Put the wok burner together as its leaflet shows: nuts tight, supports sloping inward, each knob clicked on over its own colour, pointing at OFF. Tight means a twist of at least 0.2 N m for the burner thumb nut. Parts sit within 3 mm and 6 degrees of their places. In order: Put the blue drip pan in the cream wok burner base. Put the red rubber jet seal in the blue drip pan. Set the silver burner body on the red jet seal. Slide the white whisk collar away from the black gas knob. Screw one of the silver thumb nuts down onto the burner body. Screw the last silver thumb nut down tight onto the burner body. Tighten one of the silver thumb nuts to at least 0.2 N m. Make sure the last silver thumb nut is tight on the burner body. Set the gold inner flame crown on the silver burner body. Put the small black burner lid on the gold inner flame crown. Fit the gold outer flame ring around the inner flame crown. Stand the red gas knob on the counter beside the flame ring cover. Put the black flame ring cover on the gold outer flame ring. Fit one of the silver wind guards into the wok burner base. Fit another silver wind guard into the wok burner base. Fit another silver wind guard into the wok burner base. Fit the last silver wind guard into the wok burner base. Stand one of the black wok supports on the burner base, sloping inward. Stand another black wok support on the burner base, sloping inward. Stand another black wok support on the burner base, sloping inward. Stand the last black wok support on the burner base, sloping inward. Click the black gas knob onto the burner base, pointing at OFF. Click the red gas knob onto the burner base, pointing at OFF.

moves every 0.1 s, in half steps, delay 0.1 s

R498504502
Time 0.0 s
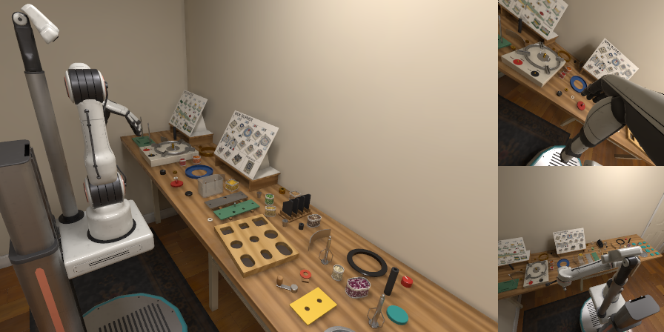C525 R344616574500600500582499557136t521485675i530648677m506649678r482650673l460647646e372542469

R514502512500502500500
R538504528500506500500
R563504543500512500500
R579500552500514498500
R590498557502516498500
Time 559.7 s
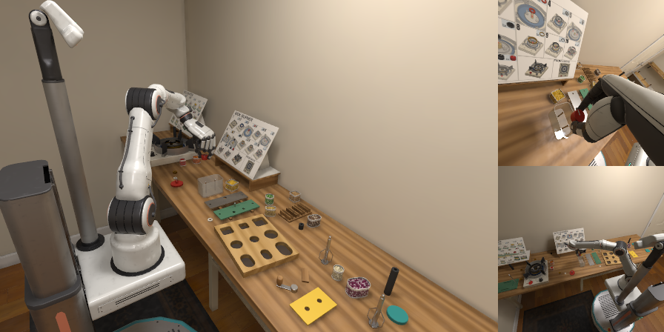C525 R445639576501600499596499474014t522542676i522590678m509564589r486560580l469559572e411557481

R410504562500494502500
R413502559502494502500
R430500548502494502500
R449500534
R475500521500498502500
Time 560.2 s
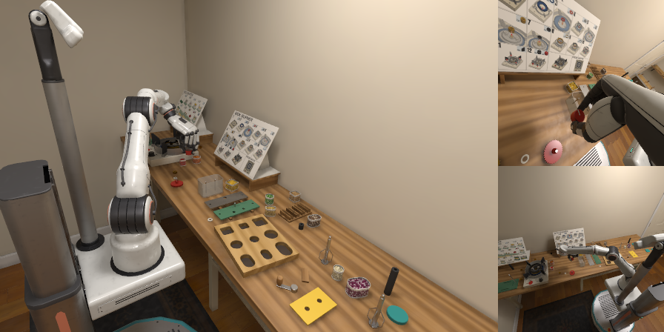C525 R424639589501600500598499478014t522542676i522590678m509564589r486560580l469559572e402566493

R490500512
hold
hold
hold
B499504500
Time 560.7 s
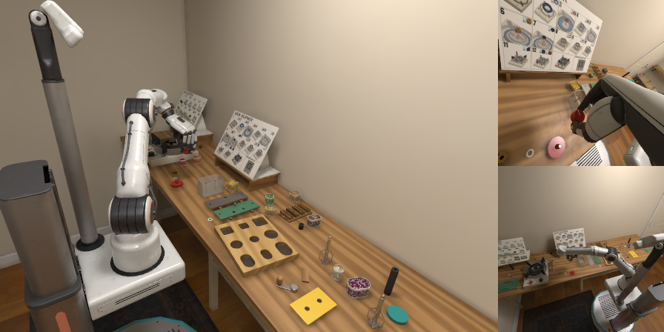C525 R422639591500600500598500479014t522542676i522590678m509564589r486560580l469559572e401568495

B498512500
B497521500
B495529500
R497502505 B494536500
B492544500
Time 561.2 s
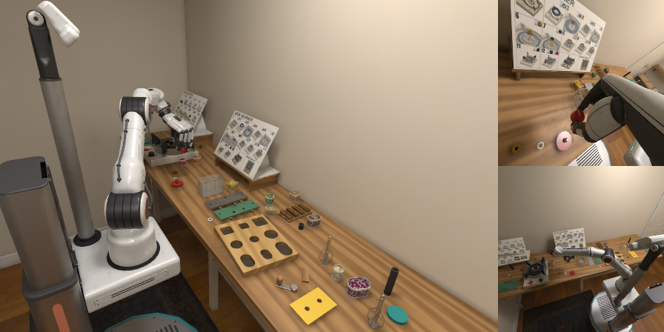C525 R413639600500600500598500479014t522542676i522590678m509564589r486560580l469559572e392568504

B491550501
B491556501
B490560500
B489564500
B488567501
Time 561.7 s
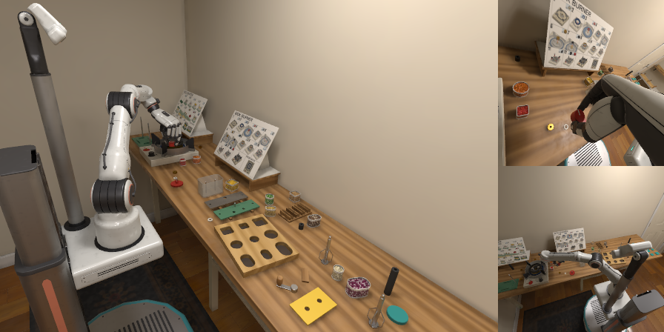C525 R393639619500600500598500479014t522542676i522590678m509564589r486560580l469559572e375568521

B489568501
B489569500
B488568500
B488566501
B489568501
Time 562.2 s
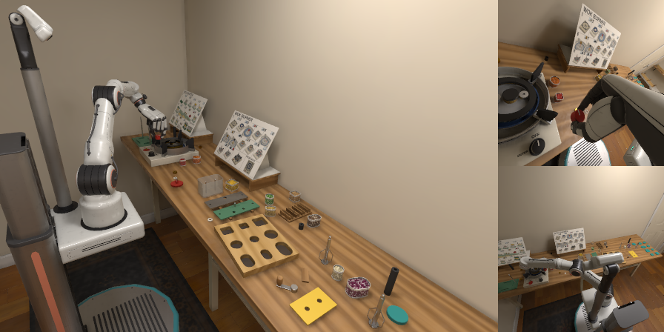C525 R365640647501600499598499479014t522542676i522590678m509564589r486560580l469559572e348568546

B490566501
R511492484 B491556500
B492547500
B492542500
B493535501
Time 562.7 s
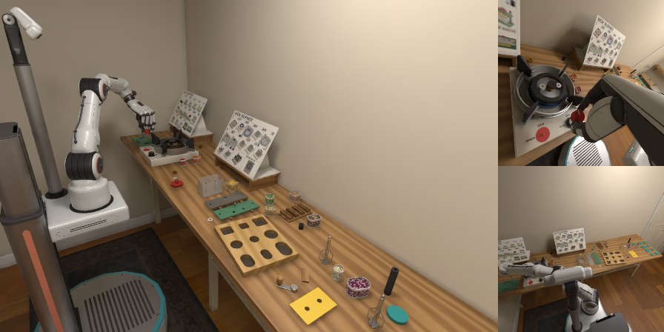C525 R342639669500600500598500479014t522542676i522590678m509564589r486560580l469559572e326564566

B495528501
B497519500
B498511500
hold
hold
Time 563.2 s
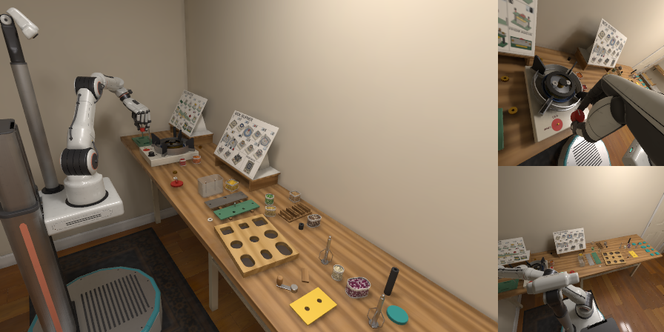C525 R334639677500600500598500479014t522542676i522590678m509564589r486560580l469559572e315564576

hold
hold
R500522500
R502544502
R505564503
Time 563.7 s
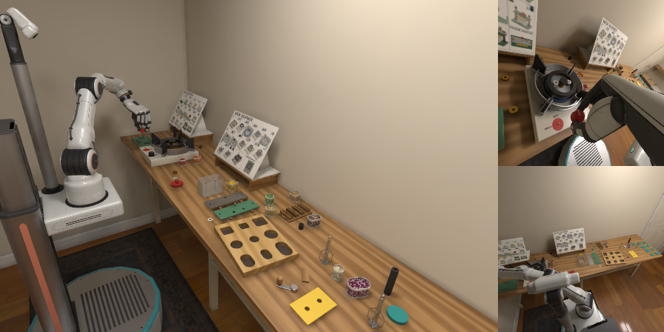C525 R334642677500600500598500479014t522542676i522590678m509564589r486560580l469559572e315565576

R505572505
R507576503502502500500
R507570503
R506554501
R502536500
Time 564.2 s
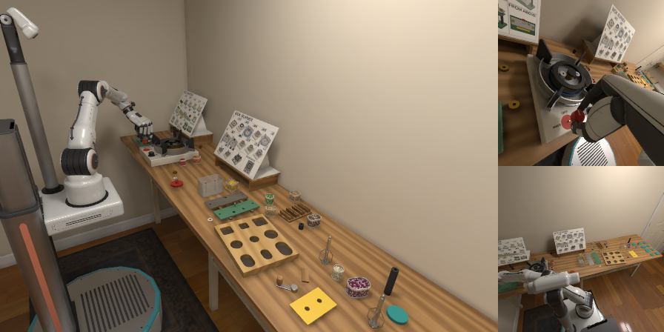C525 R335661679500600500598499478014t522542676i522590678m509564589r486560580l469559572e315569581

R502516500
hold
hold
R499500496
hold
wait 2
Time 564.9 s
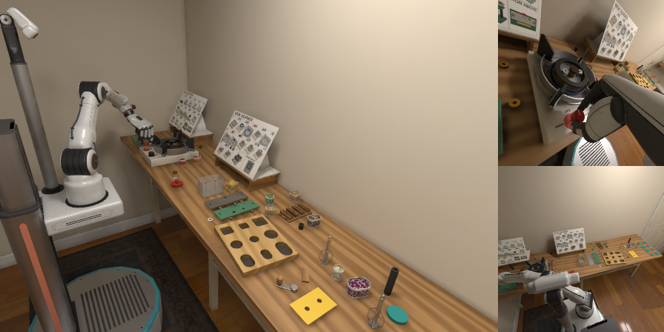C525 R336664679500600500598500479014t522542676i522590678m509564589r486560580l469559572e315570582

hold
hold
hold
R503500495
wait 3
R502502498
R502502498498496500500
R500504498498494500500
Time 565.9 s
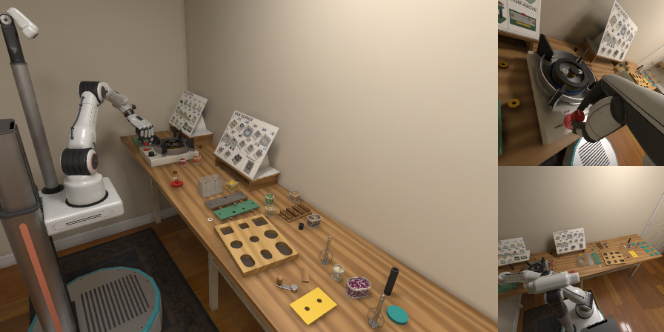C525 R336664679500600500598500479014t522542676i522590678m509564589r486560580l469559572e315570582

R500508498
R499510496500498502500t503520495i503480494r499501499
R499512496500498502500
R500510498
R500512498
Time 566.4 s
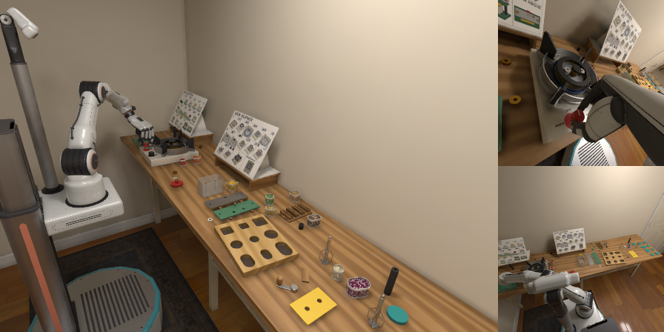C525 R336666679499600499598500482014t522542677i522590678m509564589r485560579l469559572e316570582

R500512498
R499512496
R500512498
R500512498
R500512498
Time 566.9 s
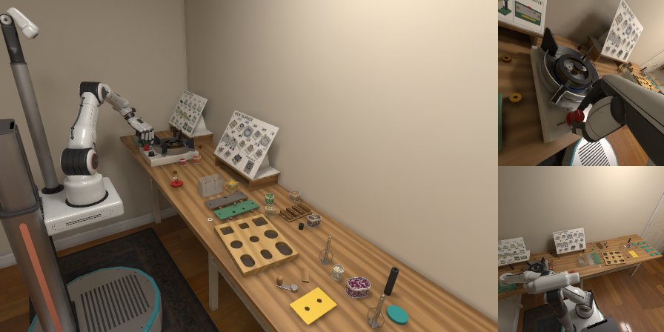C525 R336669679499600499598500482014t523541677i522590678m509564589r485560579l469559572e315571583

R501516496
hold
R502502498
hold
hold
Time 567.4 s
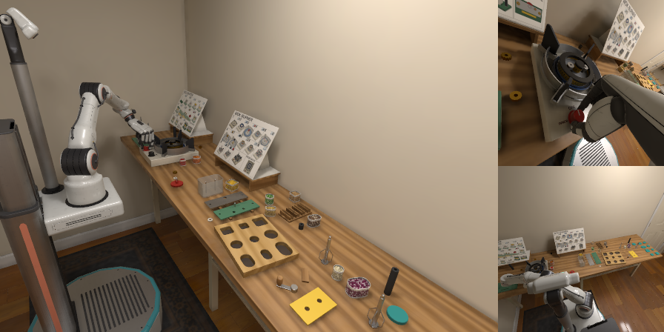C525 R336672679499600499598500482014t523541677i522590678m509564589r485560579l469559572e315572583

hold
R502506498
R502510498
R500512498
R500514498
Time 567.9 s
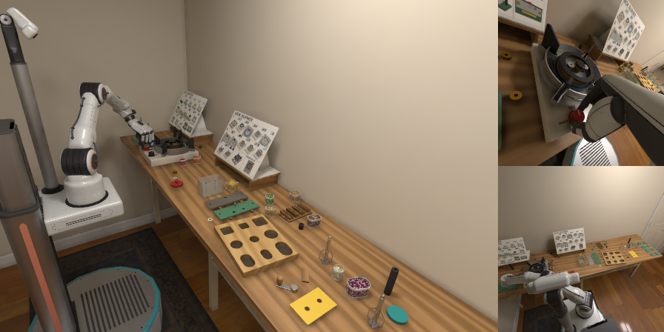C525 R336672679499600499598501482014t522541677i522590678m509564589r485560579l469559572e315572583

R502512498
hold
hold
R502502498
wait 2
R502500498
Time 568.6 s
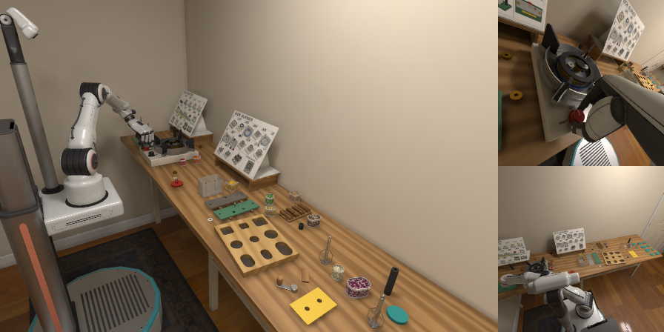C525 R335672679499600499598500482014t522541677i522590678m509564589r485560579l469559572e315572583

hold
R502500498
Rt501520495
hold
hold
R502498498
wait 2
R502498498t501516496i502485496
R502496498t500505499i500495499
Rt500499500i500501500
R502494498t500499500i500501500
R500492498t500499500i500502500
R499490496t500499500i500502500
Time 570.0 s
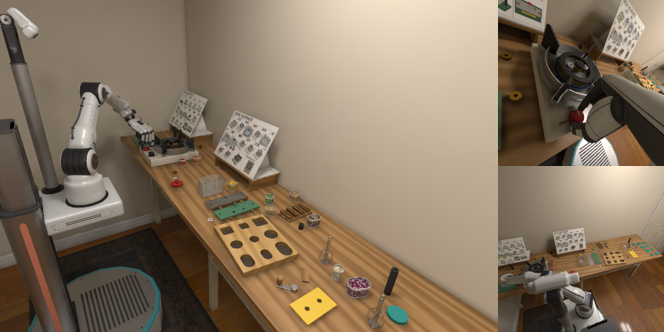C525 R336672679499600499598501482018t522538677i522591678m509564589r485560579l469559572e315571583

R499474496t500496500i500505500m500499502r500499502l500499502
R502456498t500495499m500501505r501496504
R500448498t500498499m500500507r500498508l501497507
R499456496i500501500m500499505r500499506l501499504
R497476496m500498509r500500504l502497505
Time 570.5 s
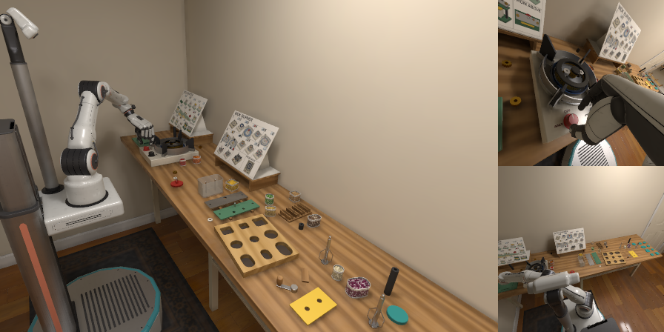C525 R336663679499600499598501482025t522534676i522597679m509564594r486557584l469557576e316569581

R500494498m500499508r500500503l501498504
Rm500500507r500500503
Rt499500500r500500503l500500502
R501498496t499498500i499503499r500500503l500501502
R501476496t499492500i499508499r500500503
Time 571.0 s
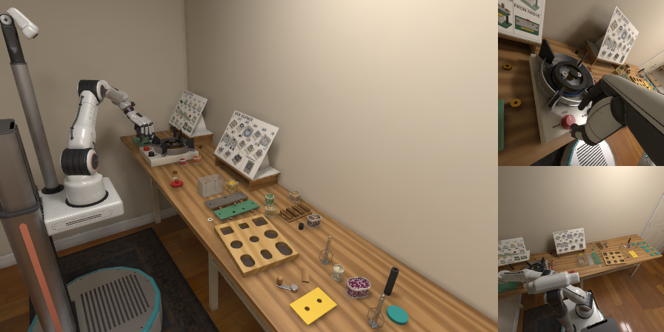C525 R336659679499600499598500482024t522535676i522598679m509562605r486557591l470555582e316568580

R502450498t500487501i500513500l500501502
R500426498t500484500i500516500
R495414495
R479414486
R463424474
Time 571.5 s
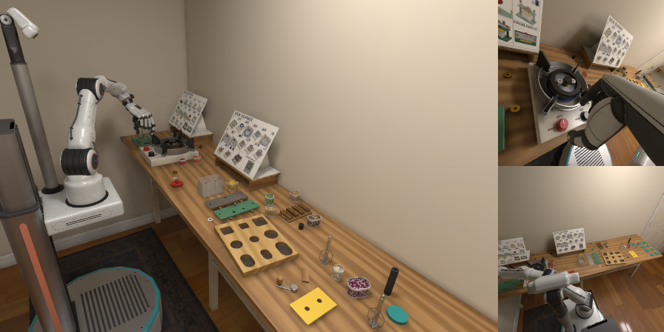C525 R335644678499600500598501482050t521518676i521616678m509562605r486557594l469556585e316565577

R442444460
R429466448500500498500
R428486442
R432498441
R447504453
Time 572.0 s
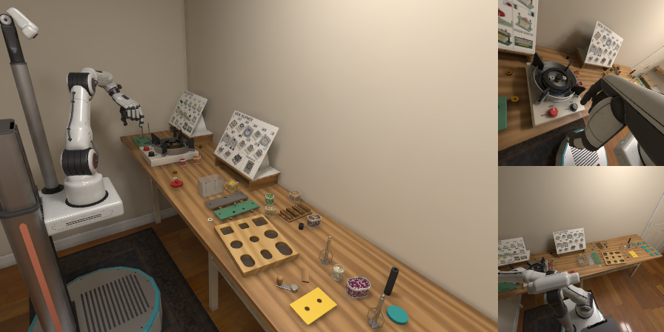C525 R320630668500600500598500482052t521516676i521617678m509562605r486557594l469556585e311559568

R459504467
R481502483
R495502493498500500500
hold
hold
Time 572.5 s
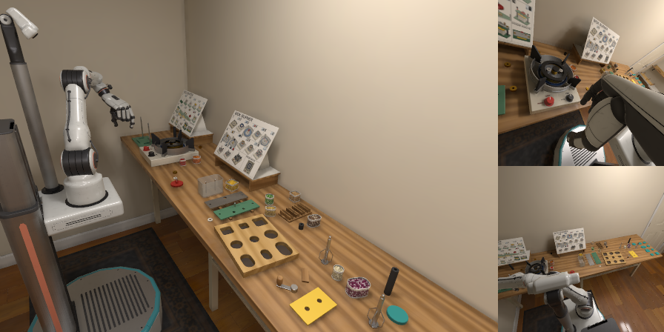C525 R311630661501600500598499482052t521516676i521617678m509562605r486557594l469556585e309556563

hold
hold
hold
hold
hold
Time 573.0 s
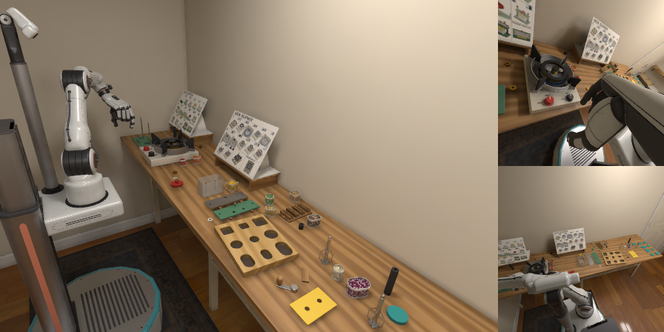C525 R311631661500600499598499482052t521516676i521617678m509562605r486557594l469556585e309556563

hold
hold
hold
hold
hold
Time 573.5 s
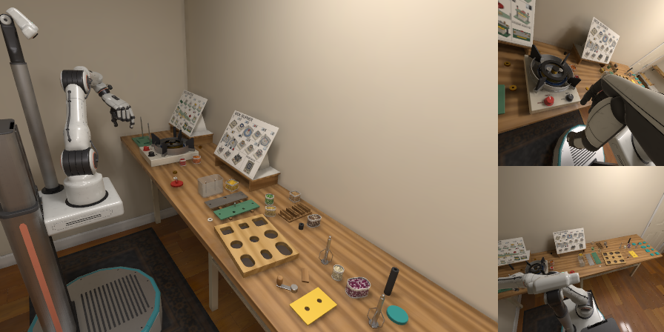C525 R311631661500600499598499482052t521516676i521617678m509562605r486557594l469556585e309556563

done
